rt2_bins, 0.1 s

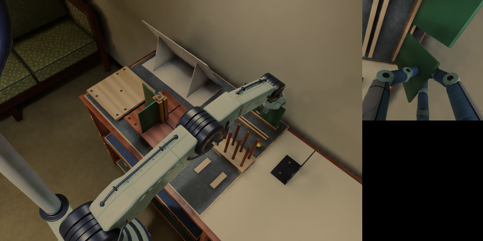R 828 -21 973, 53 0 -85, 85 0 53, 6, tips 0 -18 146, 7 4 146, -5 4 146. Base. Camera 62 -248 1876, 38 40 -83, 73 -69 0

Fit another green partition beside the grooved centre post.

0 127 128 138 128 128 128 255 128 128 128 128 128 128 128 128 128 128 128 128
